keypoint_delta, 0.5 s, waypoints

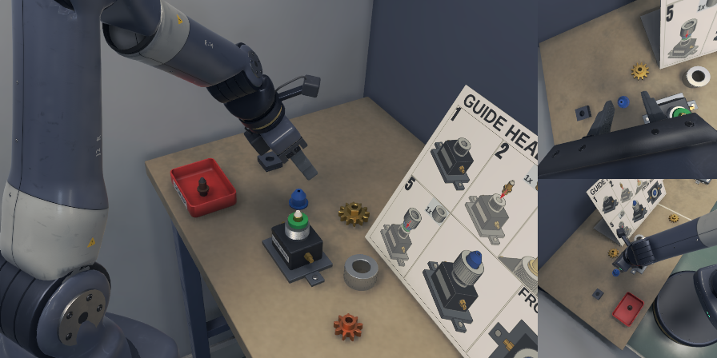R 47 614 789, 46 86 20, 40 0 -92, 50. Camera 736, -1 64 77, 100 1 0

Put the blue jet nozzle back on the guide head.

R503566526496499505501500508
